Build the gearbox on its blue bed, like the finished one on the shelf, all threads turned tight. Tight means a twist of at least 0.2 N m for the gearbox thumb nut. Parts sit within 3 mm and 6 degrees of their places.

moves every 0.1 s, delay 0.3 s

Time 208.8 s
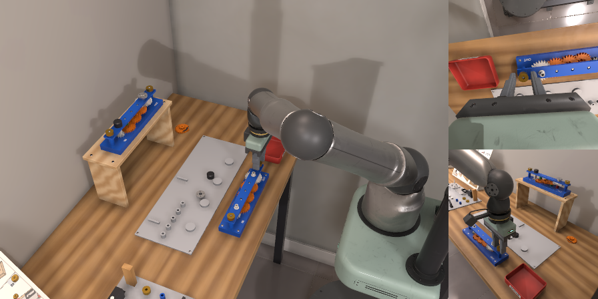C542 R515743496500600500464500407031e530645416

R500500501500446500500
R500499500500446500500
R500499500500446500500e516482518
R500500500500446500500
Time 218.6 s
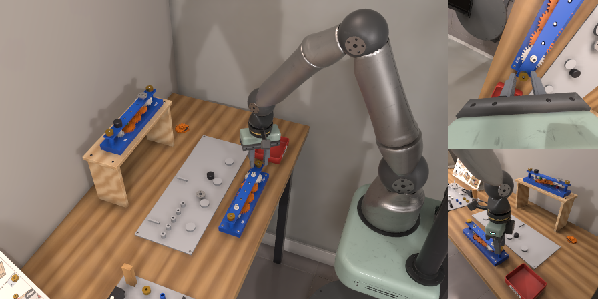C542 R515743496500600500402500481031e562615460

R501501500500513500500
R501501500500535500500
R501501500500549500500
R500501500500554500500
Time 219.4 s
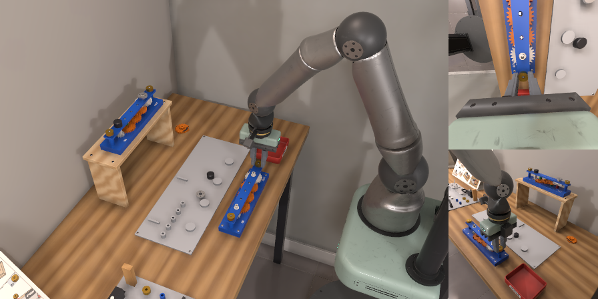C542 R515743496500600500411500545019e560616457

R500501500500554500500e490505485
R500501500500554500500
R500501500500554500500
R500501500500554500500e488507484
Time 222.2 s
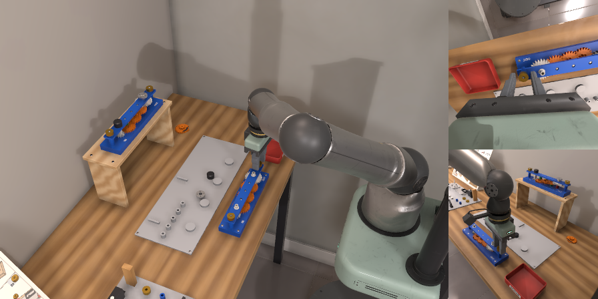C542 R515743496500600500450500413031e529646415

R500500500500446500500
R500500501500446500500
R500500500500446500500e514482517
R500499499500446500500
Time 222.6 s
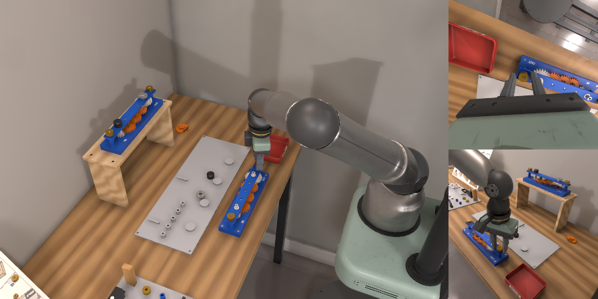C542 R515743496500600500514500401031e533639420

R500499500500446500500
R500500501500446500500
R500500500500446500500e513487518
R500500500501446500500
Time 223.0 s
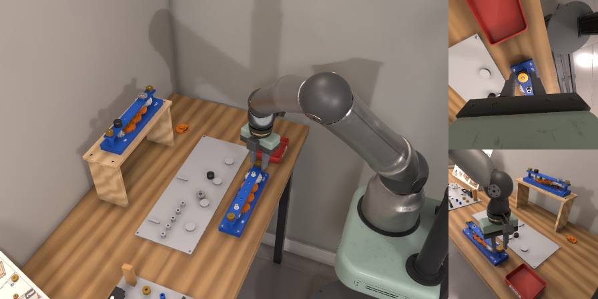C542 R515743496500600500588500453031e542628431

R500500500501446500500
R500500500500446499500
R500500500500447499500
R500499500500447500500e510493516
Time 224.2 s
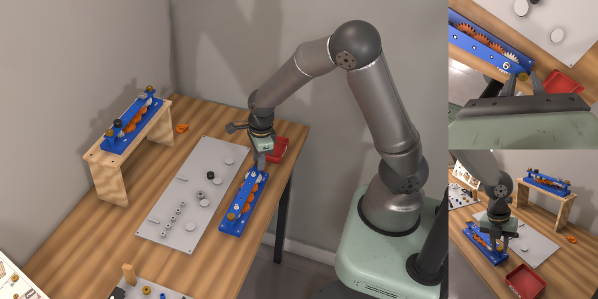C542 R515743496500600500457500590031e557616453

R500500500500447500500
R500500500500447500500
R500500501500459500500
R500500500500481500500e501500500
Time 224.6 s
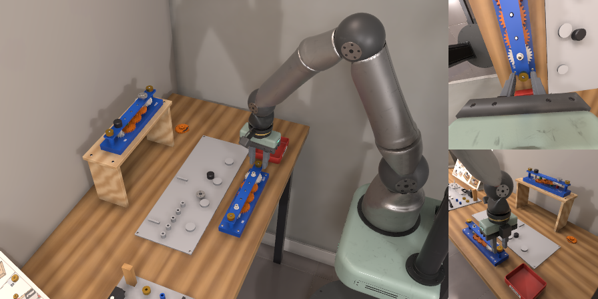C542 R515743496500600500404500529031e560615459

hold
R500500499500500500500
R500500501
R500500501500500500469
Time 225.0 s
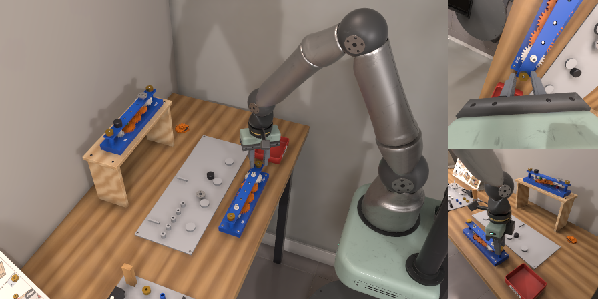C542 R515743496500600500402500482031e562615460

hold
R500501500
hold
R501501500500512500500
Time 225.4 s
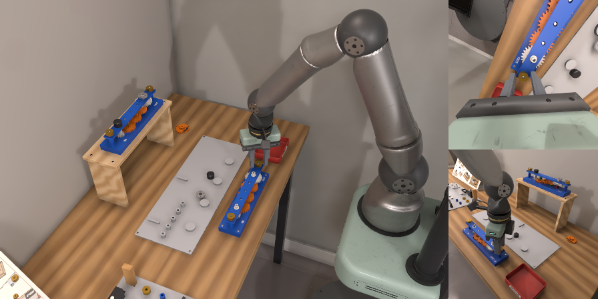C542 R515743496500600500402500481020e561615460

R501501500500533500500
R501501500500548500500
R500501500500552500500
R500501500500553500500
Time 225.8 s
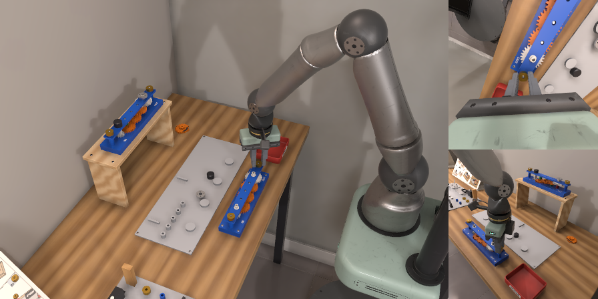C542 R515743496500600500401500488019e561615460

R500501500500552500500e491503486
R500501500500552500500
R500501500500552500500
R500501500500552500500
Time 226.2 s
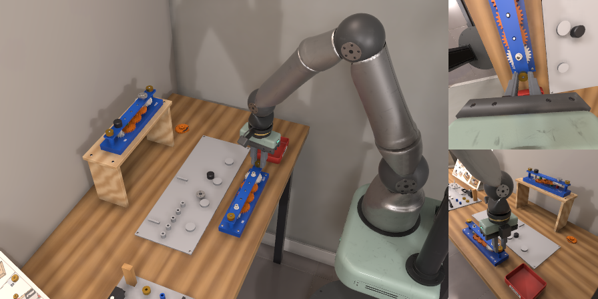C542 R515743496500600500427500568019e558616454

R500501500500552500500e489505485
R500501500500553500500
R500501500500552500500
R500501500500552500500
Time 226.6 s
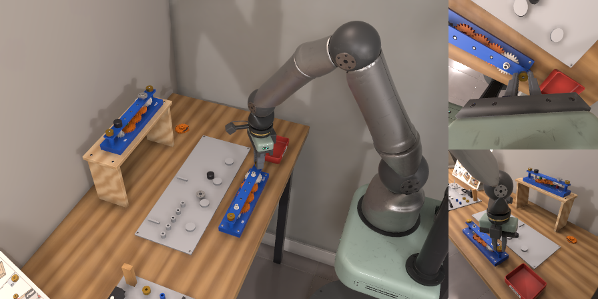C542 R515743496500600500488500599019e555617450

R500501501500552500500e487509482
R500500501500552500500
R500500501500552500500
R500500501500552500500e485512481
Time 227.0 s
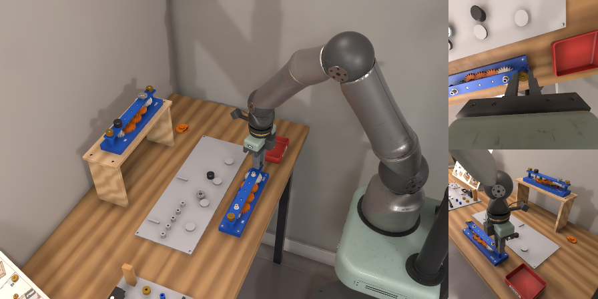C542 R515743496500600500571500571019e550621441

R500500501500552500500
R501500501500552500500
R501500501500552500500e485517479
R501500501500552500500
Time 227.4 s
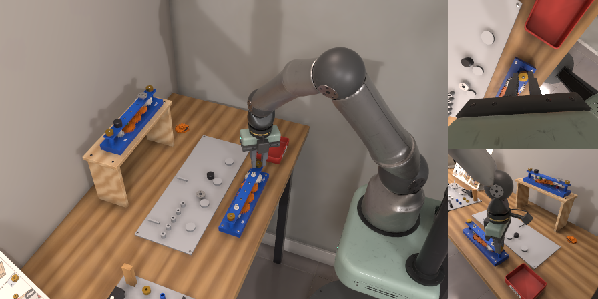C542 R515743496500600500600500508019e545624435

R501500501500552499500
R501500501500552499500
R501500501501552499500e484522480
R501500501500552499500
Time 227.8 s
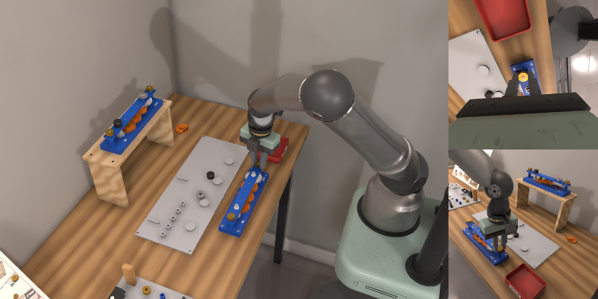C542 R515743496499600500568500427019e537633425

R501500500500552500500e486524483
R501500500501540500500
R501500500500519499500
R501500500500504499512
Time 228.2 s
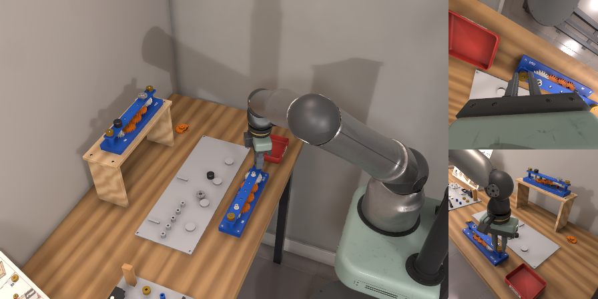C542 R515743496500600500505500400019e532640419

hold
hold
R500500500500500500500
R500500500500488500500
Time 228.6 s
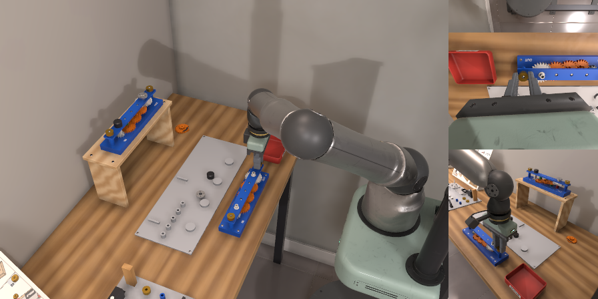C542 R515743496500600500469500405032e530645416

R500500500500467500500
R500500500500454500500
R500500500500450500500e511481514
R500500500500449500500
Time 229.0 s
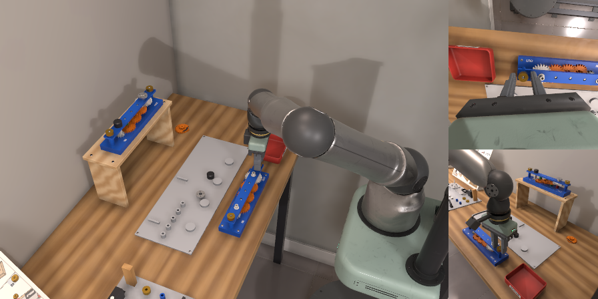C542 R515743496500600500492500400031e532641418

R500500500500449500500
R500500500500449500500
R500500500500449500500e513484517
R500499500500461500500
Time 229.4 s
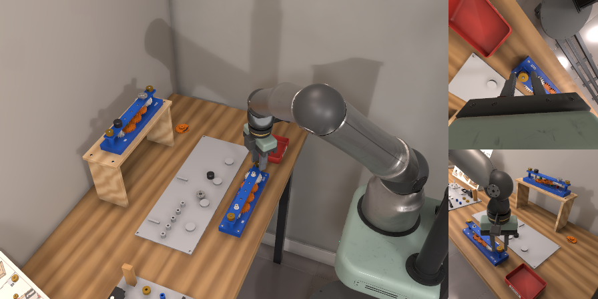C542 R515743496500600500565500424031e537633425

R500500500500483500500
R500500500500496500500
R500500500
hold
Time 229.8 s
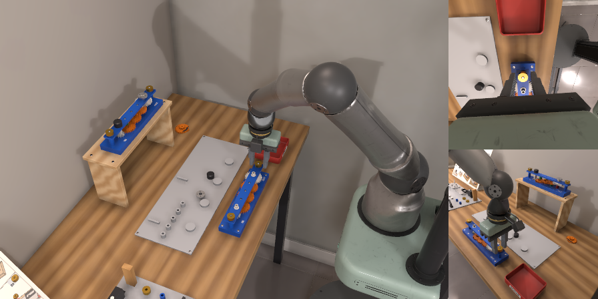C542 R515743496500600500595500468031e541628430

R500500500500501500469
hold
R500501500
hold
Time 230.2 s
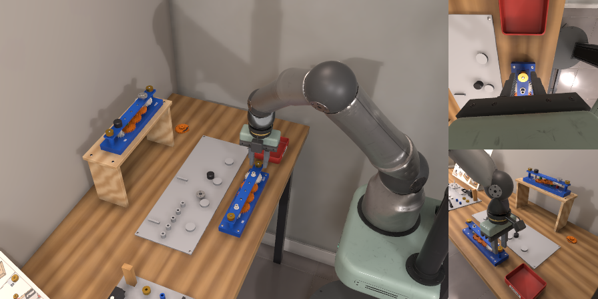C542 R515743496500600500595500469029e542627431

R500501500500507500500
R500501500500519500500
R500501500500528500500
R500501500500531500500
R500501500500531500500e490513487
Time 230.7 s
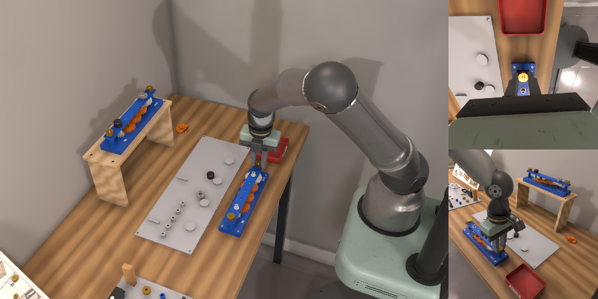C542 R515743496500600500592500461019e541629430

R500501500500531500500
R500501500500532500500
R500501500500533500500
R500501500500526500500
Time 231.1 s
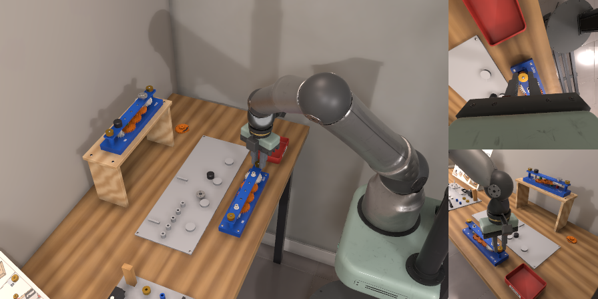C542 R515743496500600500571500429019e538632426

hold
R500501500500504500500
hold
hold
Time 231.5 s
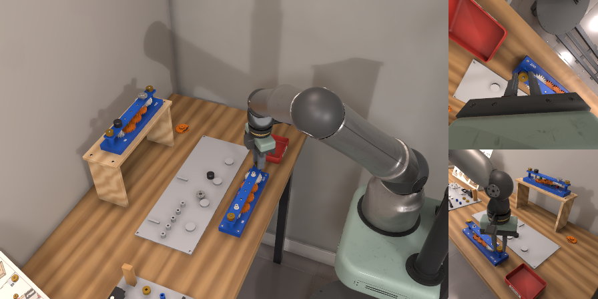C542 R515743496500600500534500406021e535636422

hold
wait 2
R500501500500501500510
hold
hold
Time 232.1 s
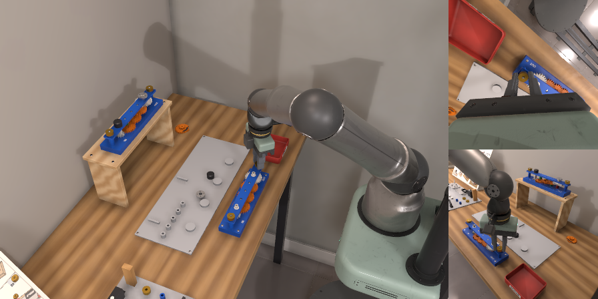C542 R515743496500600500532500405021e534637422

hold
R500496500
R500489500
R495485500500494500500e505496496
R486487500500484500500
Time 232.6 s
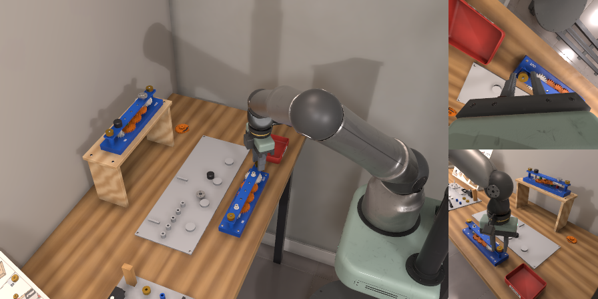C542 R515744496500600500531500405031e534637422

R477494501500475500500
R470502501500468500500
R467507500500464500503
R466508500500463500500e490506512
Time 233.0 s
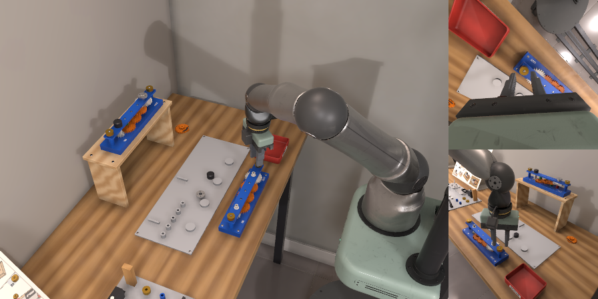C542 R511738496500600500546500411031e536635422

R466508500500463500500
R466509500500463500500
R467509501500464501500
R468510500500466501500
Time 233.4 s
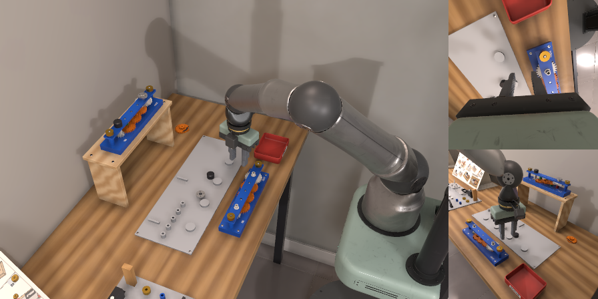C542 R496741496500600500586500449034e532637428

R474512500500472500500
R482514500500481500500e489512506
R490512500500490501500
R497506500500496501500
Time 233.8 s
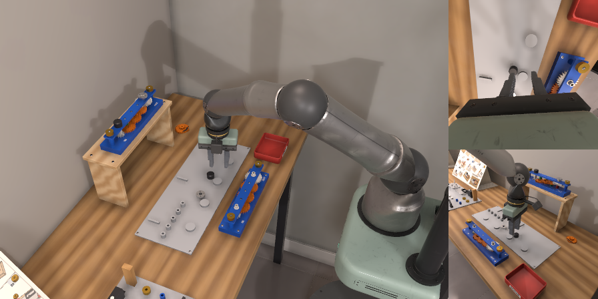C542 R482745496500600500600500500034e527641435

hold
hold
hold
hold
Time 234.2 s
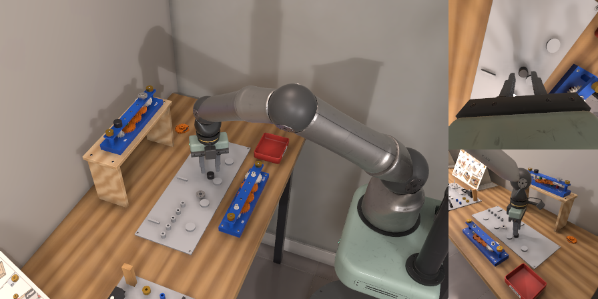C542 R478749497500600500599500514034e525643435

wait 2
R500504500
R500509500
R500513500
R500514500
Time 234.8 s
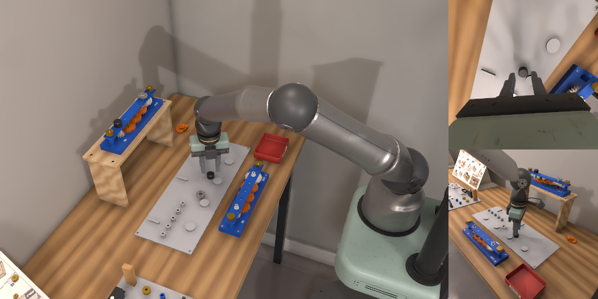C542 R478749496500600500599500514034e525643435

R500510500
hold
hold
R500500500500500500466
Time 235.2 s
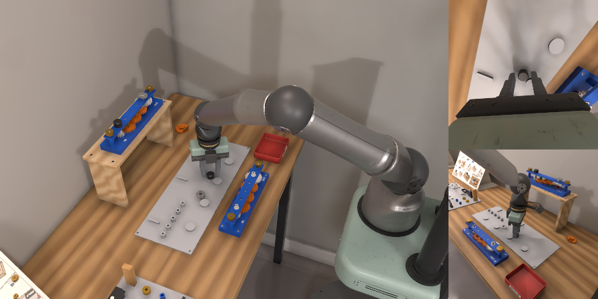C542 R478755496500600500599500514034e523646436

hold
hold
hold
hold
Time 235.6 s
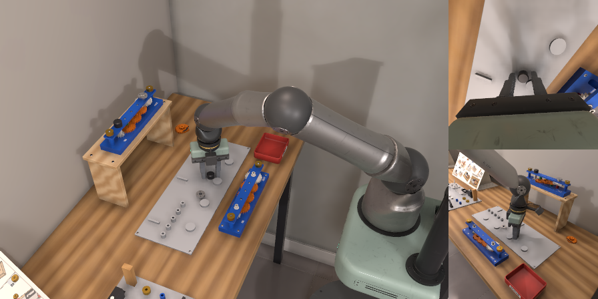C542 R478755496500600500599500514023e523646436

hold
R500496500
R501492499
R505485490502500500500
R510480479504500500500
R515479466505501500500
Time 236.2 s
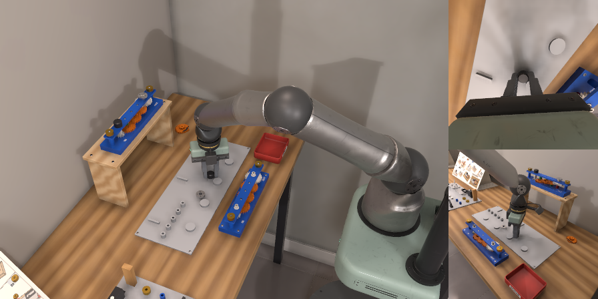C542 R478754496500600500599500514023e523645436

R520482457506501500500e532480457
R522483453507501501500e537482453
R522484453508501501500
R521485454507501500500
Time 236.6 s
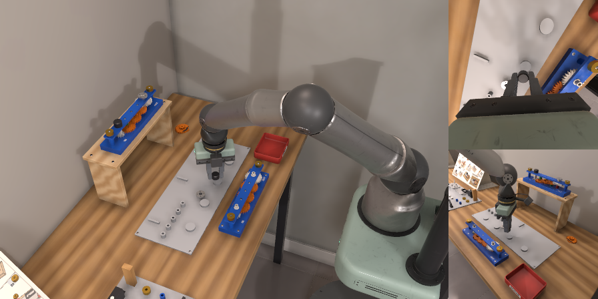C542 R483746485499600506599500513023e531638427

R520488455507500500500
R518495462506500500500
R513503472504501500500
R506507486
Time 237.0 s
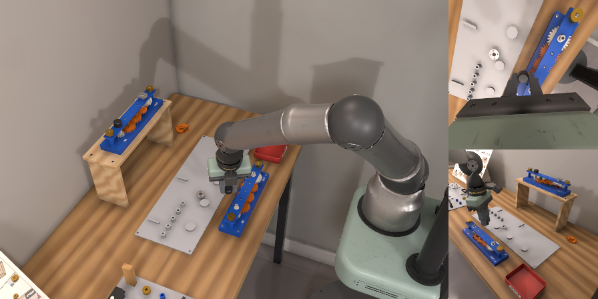C542 R494738461497598519599500513023e554630403

R502506496
R500504500500500500500
hold
hold
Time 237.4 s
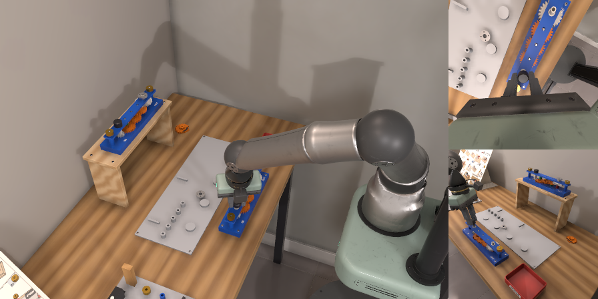C542 R497740454497597522599500512023e559631397

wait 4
R501501500
R501502500
R500503501
hold
